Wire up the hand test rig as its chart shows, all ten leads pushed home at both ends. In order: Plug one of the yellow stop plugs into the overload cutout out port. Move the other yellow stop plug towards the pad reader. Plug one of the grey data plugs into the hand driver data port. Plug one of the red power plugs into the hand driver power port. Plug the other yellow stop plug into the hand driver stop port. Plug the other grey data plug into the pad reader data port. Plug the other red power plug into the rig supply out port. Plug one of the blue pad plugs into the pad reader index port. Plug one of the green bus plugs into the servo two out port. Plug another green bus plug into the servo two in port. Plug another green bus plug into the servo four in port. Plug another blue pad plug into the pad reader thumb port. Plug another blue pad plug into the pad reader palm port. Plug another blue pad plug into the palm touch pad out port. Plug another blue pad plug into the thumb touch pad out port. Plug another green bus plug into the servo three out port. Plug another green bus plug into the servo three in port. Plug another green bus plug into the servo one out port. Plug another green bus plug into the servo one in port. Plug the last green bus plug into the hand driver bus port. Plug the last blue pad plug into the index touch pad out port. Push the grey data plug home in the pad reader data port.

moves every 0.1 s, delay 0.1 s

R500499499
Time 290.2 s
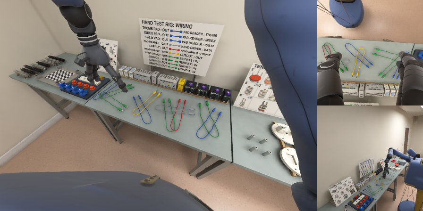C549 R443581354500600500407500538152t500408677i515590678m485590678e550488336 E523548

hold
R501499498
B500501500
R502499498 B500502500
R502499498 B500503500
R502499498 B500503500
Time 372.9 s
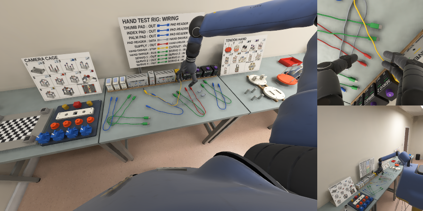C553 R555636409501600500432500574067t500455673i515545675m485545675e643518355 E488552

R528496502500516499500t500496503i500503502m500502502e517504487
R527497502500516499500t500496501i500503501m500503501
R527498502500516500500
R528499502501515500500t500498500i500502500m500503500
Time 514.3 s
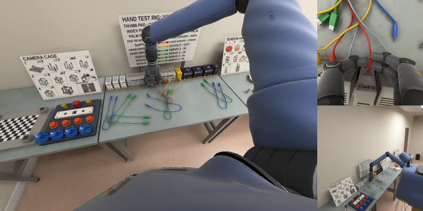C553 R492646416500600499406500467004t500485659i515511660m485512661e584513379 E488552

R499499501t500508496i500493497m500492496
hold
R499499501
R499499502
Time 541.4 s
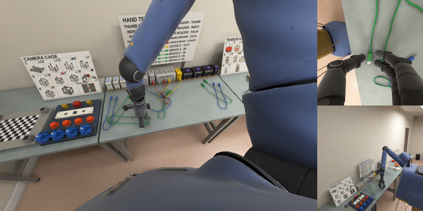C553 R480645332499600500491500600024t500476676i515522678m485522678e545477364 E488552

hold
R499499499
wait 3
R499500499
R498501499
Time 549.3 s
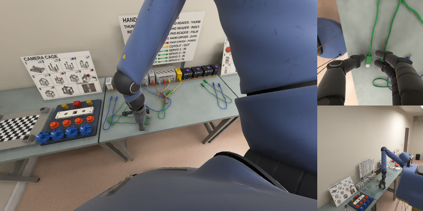C553 R479648332498599516490484598025t500475676i515523678m485523678e532479363 E488552

R499501501494500500500t500495500
R499503503490500499500
R499503504490500499500t500491500i500509500m500509500
R499501503492500499500t500496500i500505500m500504500
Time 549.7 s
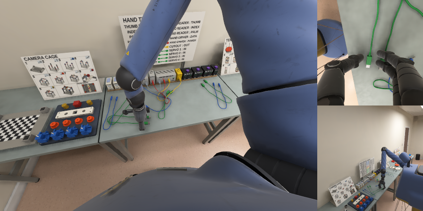C553 R479649332499600508490492599034t500471676i515527678m485528678e539482367 E488552

R498500502t500489500i500511500m500512500
R498500502t500489500i500511500m500517501e504501502
R498498501m500519501
R499494500t500498500i500502500m500512500
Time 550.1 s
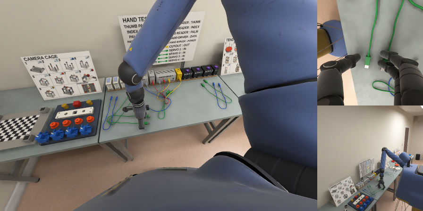C553 R479649333500600501490499599055t500460676i515538678m485536678e543483368 E488552

R501487497t500496500i500504500m500506500
R501483495t500497500m500499500
R500488496
hold
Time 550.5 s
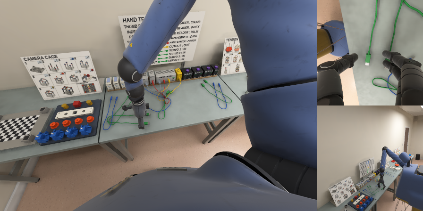C553 R479645333500600501490499599069t500454676i515544678m485548678e545480366 E488552

hold
Rm500499500
Ri500501500
Rt500493503i500507502m500506502
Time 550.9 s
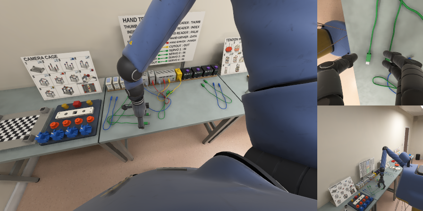C553 R479644333500600501490499599070t500453676i515545678m485546678e546479366 E488552

Rt500482504i500521503m500516503
Rt500464502i500535502m500532502
Rt500467499i500535499m500532499
Rt500476496i500520497
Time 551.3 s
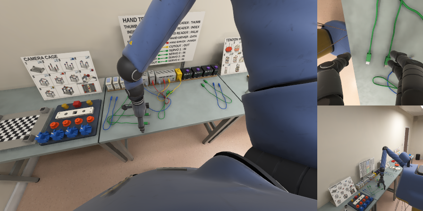C553 R479644333500600501490499599124t500425681i515573682m485571682e546479366 E488552

Rt500489497i500511497m500514497
Rt500494498m500508498
hold
Rt500504500i500496500m500497500
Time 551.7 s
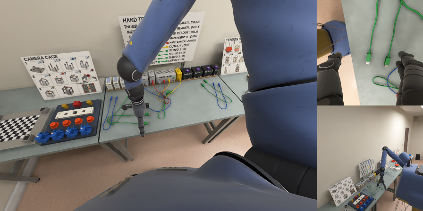C553 R479644333500600501490499599152t500408677i515590678m485589678e546479366 E488552

Rt500512500i500489500m500489500
R499499498t500503501i500498501m500498501
Rt500500499i500500499m500500499
Rt500502499i500497499m500497499
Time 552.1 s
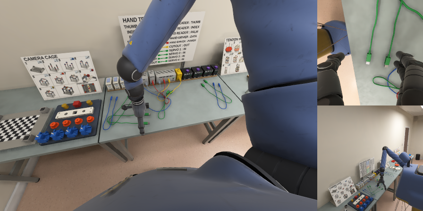C553 R479644332500600501490499599147t500415678i515584679m485584679e546479366 E488552

Rt500503499i500497499m500497499
Rt500504500i500496500m500496500
Rt500502501
Rt500506502i500495501m500495501
Rt500499500i500499500m500499500
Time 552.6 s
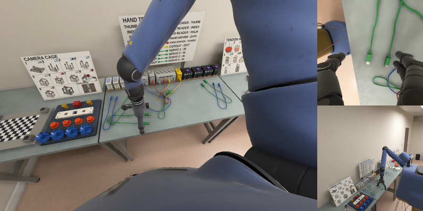C553 R479644332500600501490499599139t500418677i515579678m485580678e546479366 E488552

Rt500503501i500497501m500497501
Rt500499498i500501499m500501499
Rt500502500i500499500m500499500
Rt500501499i500499499m500499499
Rt500510500i500490500m500490500
Rt500502500i500499500m500499500
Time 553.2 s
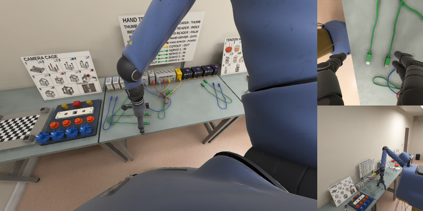C553 R479644332500600501490499599132t500421677i515576678m485576678e546479366 E488552

R499500498t500506501i500497501m500497501
Rt500501500i500496500m500496500
R499499499t500502499i500497499m500497499
Rt500502499i500497499m500497499
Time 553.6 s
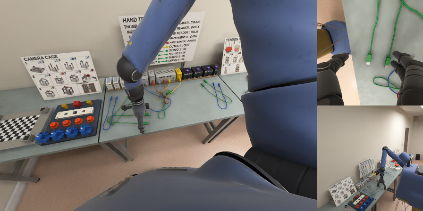C553 R479645332500600501490499599120t500428678i515571679m485571679e545479366 E488552

Rt500503500i500498500m500498500
Rt500503500i500498500
Rt500501500i500497500m500497500
Rt500505501i500494501m500494501
R500499499499501500500t500505500i500496500m500495500
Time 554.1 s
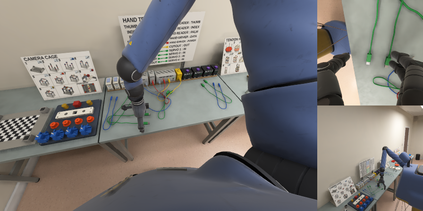C553 R479644332500600501490499599113t500431677i515567678m485567678e545479366 E488552

R500500498499505500500t500510500i500489500m500489500
R499500498499508499500t500509499i500489499m500489499
R499501498500506499500t500507500i500488500m500489500e499501500
R499501499t500506499i500488496m500488496
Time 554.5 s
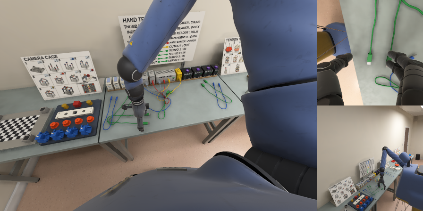C553 R479645332500600499496501600093t500441677i515556678m485556678e546480366 E488552

R499501498t500506500i500488492m500488492
R499502499t500507500i500487486m500488487
R500505499t500511493i500488486m500488486
R500506499t500512489i500489491m500489491
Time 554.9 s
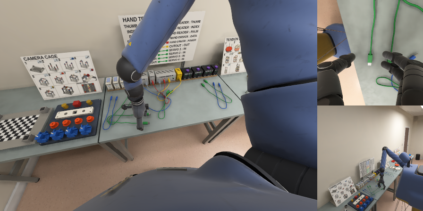C553 R479645332500600500498500600069t500448677i515540669m485540670e545480366 E488552

R500506498t500512485i500490496m500490495
R499507498t500511488m500491499
R499508498t500508493i500494499
R499507499t500506498i500496500m500496500
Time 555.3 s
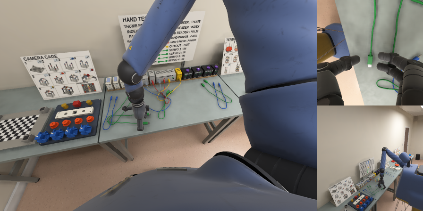C553 R479649332501600500498500600040t500465661i515527660m485527660e543483368 E488552

R499506499t500505500
R500505499t500505500
R500505499t500505500
R499505499t500504499i500499499m500499499e499505503
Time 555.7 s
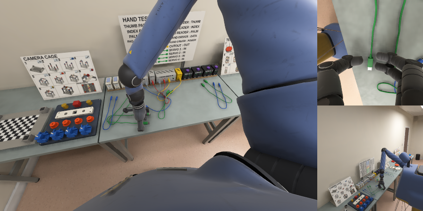C553 R479652332501600500498500600029t500472659i515523660m485523660e542486369 E488552

R499503499t500504499i500497499m500497499
Rt500500499i500499500m500499500
Rt500500501i500501500
Rm500501501
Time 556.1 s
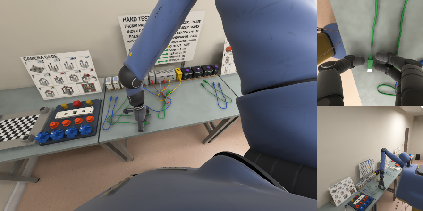C553 R479654332500600500498500600023t500476658i515522660m485522660e541487370 E488552

Rm500501500
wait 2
R500501500t500502499i500499500m500499500e506507506
R500502500t500504498i500498499m500497499e509512509
Rt500505500i500495500m500495500
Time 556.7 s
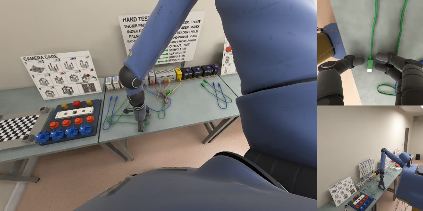C553 R479654332500600500498500600024t500476659i515523660m485522660e542488371 E488552

Rm500495500
Rt500503501i500496501m500496501
Rt500503500i500496500m500495500
Rt500503500i500495500m500495500
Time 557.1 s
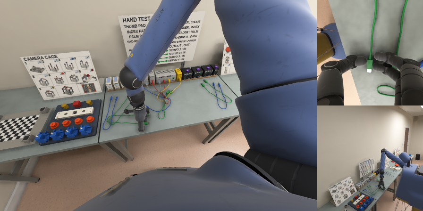C553 R479655332500600500498500600014t500481659i515518660m485517660e543490372 E488552

Rt500504500i500495500m500495500
Rt500498500i500495500m500501500
Ri500495500
Ri500495500m500501499
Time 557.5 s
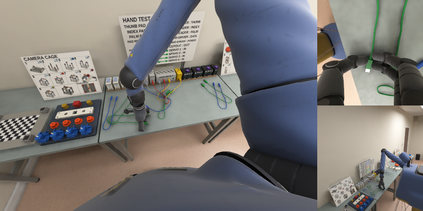C553 R479655332500600500498500600008t500483659i515513660m485515661e543490372 E488552

Rt500501499i500498500m500499499
Rt500504499i500500499m500497499
Rt500506497i500499498m500496498
Rt500507497i500497497m500495498
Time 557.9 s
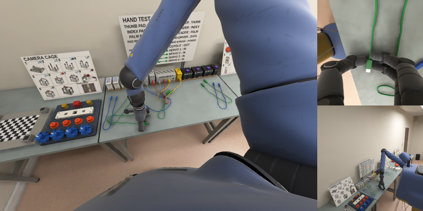C553 R479655332500600500498500600008t500482659i515510660m485515660e543490372 E488552

Ri500496498
R499498499
R499496499m500495498
R499494499
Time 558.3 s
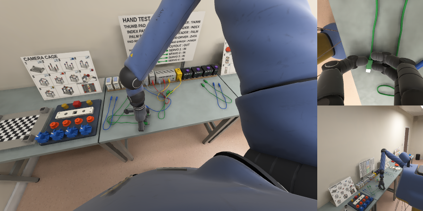C553 R479655332500600500498500600007t500483658i515511660m485514660e543490372 E488552

R500493500
R500492500
R499492500
hold
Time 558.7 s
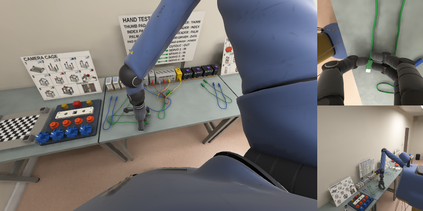C553 R479652332500600500498500600007t500483658i515511660m485514660e544488371 E488552

hold
hold
hold
hold
R499497498
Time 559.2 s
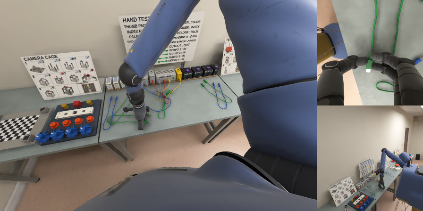C553 R479651332500600500498500600007t500483658i515511660m485514660e544487370 E488552

R499495498500501500500
R498491498
R497488499500501500500
R496484499500502500500
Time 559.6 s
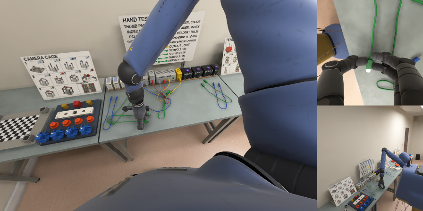C553 R479649332500600500499500600007t500483658i515511660m485514660e545486370 E488552

R496480498500502500500
R495477498500502500500e508483490
R494476499500503500500
R493476499500504500500
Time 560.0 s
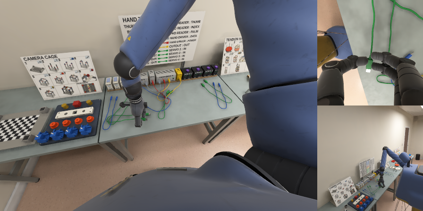C553 R477640332500600500502500600007t500483658i515511660m485514660e548479366 E488552

R492477499500506500500
R490478500500507500500
R489477500500508500500e502486491
R488477500500511500500
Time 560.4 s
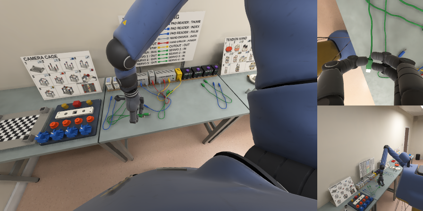C553 R474630332500600500512500599007t500483658i515511660m485514660e550473362 E488552

R486478499500513500500
R484480500500514499500
R483480500500514499500
R483480500500515500500e498492493
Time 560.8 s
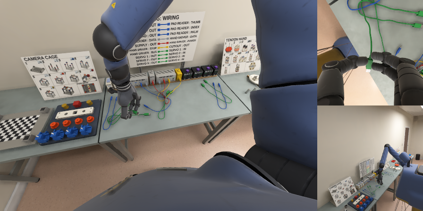C553 R467621332500600500532500595007t500483658i515511660m485514660e550467358 E488552

R483480501500515500500
R484480501500515500500
R485480501500515500500
R485481500500515500500
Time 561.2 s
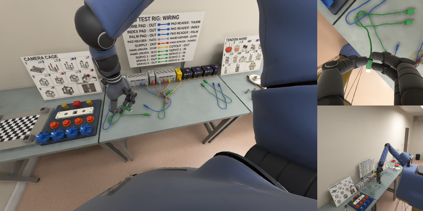C553 R461612333500600500553500585007t500483658i515511660m485514660e548463355 E488552

R484481500500515500500e497494494
R485482500500515500500
R486482500500516500500
R487483500500516500500
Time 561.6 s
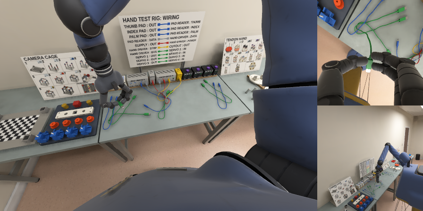C553 R454604334500600500571500570007t500483658i515511660m485514660e547460352 E488552

R488483500500515500500
R488483500500515500500
R488484500500516500500e497496496
R488484500500516500500
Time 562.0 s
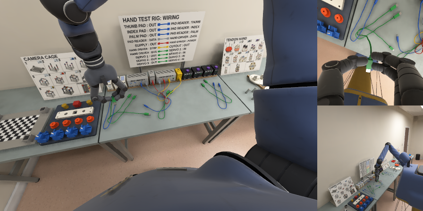C553 R449597334500600499586501551007t500483658i515511660m485514660e546459351 E488552

R488483500500515500500
R488483500500515500500
R488484499500516500500
R489484500501516499500
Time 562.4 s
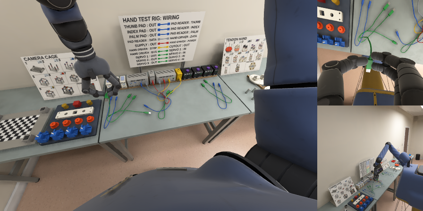C553 R444590335499600499596501529007t500483658i515511660m485514660e545457349 E488552

R489484500501515499500
R489484499500515500500
R490484500500516500500e498497497
R492483501500516500500
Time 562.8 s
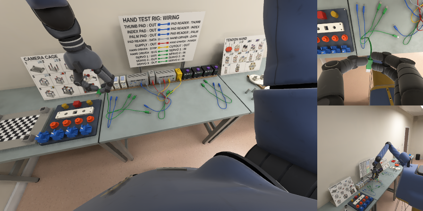C553 R440583335500600500600500505007t500483658i515511660m485514660e543456348 E488552

R492483500500515500500
R493483499500515500500
R494483499500516500500
R494483499500516500500
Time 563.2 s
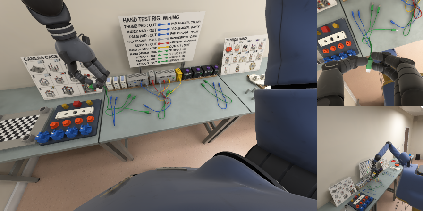C553 R437576336500600499598500481007t500483658i515511660m485514660e543454346 E488552

R495482498500516499500
R495482498501515499500
R495483499501515500500e500495495
R496484499500515500500
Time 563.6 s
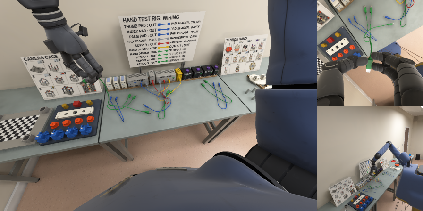C553 R435569336500600500591500458007t500483658i515511660m485514660e543453344 E488552

R497485499500513500500
R497488499500510500500
R497491499500508499500
R497493499500506499500
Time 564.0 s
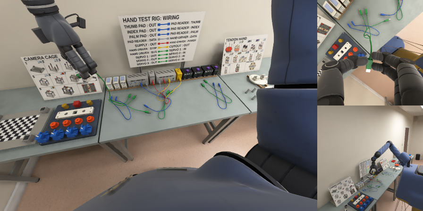C553 R434563336500600500581500442007t500483658i515511660m485514660e543451343 E488552

R498495498500503500500
hold
hold
hold
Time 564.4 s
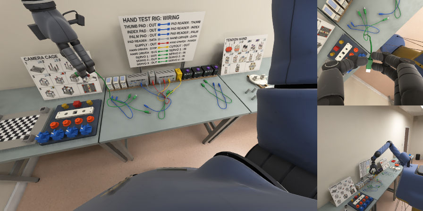C553 R434561336500600499579500438007t500483658i515511660m485514660e543451343 E488552

hold
hold
hold
hold
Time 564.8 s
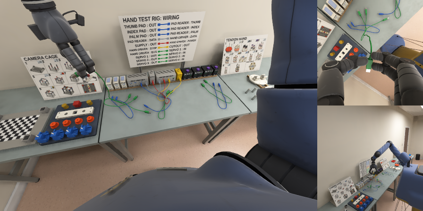C553 R434561336500600499579500438007t500483658i515511660m485514660e543451343 E488552

hold
hold
hold
hold
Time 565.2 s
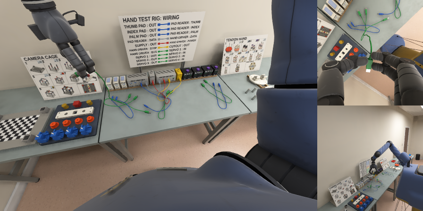C553 R434561336500600499579500438007t500483658i515511660m485514660e543451343 E488552

hold
hold
hold
hold
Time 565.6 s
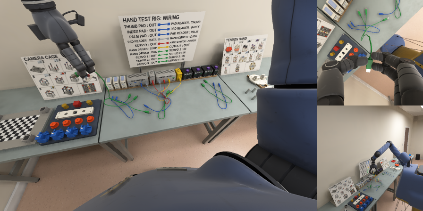C553 R434561336500600499579500438007t500483658i515511660m485514660e543451342 E488552

hold
hold
R499496499e499496500
R499491499e499492500
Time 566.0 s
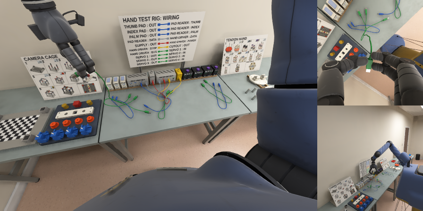C553 R434562336500600499579500438007t500483658i515511660m485514660e543451342 E488552

R499486498e499488501
R499483498e499485501
R499479498e500481500
R499475499e500479499
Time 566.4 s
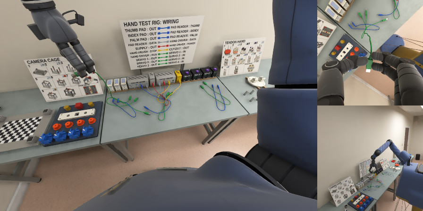C553 R434561336500600499579500438007t500483658i515511660m485514660e543452342 E488552

R499473499e501479499
R499476498e500481500
R499481498e499482502
R499480499e499481502
